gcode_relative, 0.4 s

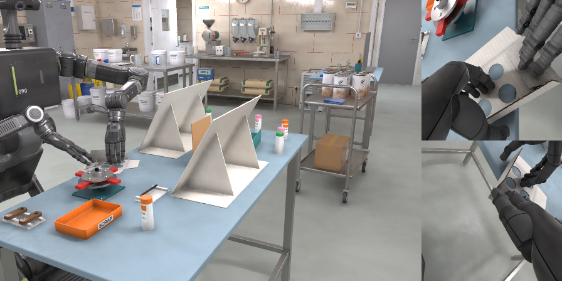R 288 -50 863, -5 -5 -100, 79 62 -7, 31, tips 55 104 74, 27 143 97, 4 156 98, -17 141 102, -40 124 84. L 422 76 882, -9 12 -99, -57 81 15, 61, tips 15 -9 125, 21 -85 125, 4 -84 125, -13 -85 122, -27 -87 109. Base. Camera 1470 -910 1380, -49 82 -30, 86 52 -1

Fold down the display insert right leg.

T1 G91 G1 X-1.1 Y-1.5 Z4.2 A0.0 B0.0 C0.0 S29.5
T1 M100 (middle) -0.2 -1.7 2.4
T1 M100 (ring) -0.6 2.7 -3.5
T2 G91 G1 X0.0 Y0.0 Z0.0 A0.0 B0.0 C0.0 S61.6
T2 M100 (index) 0.0 1.0 -0.2
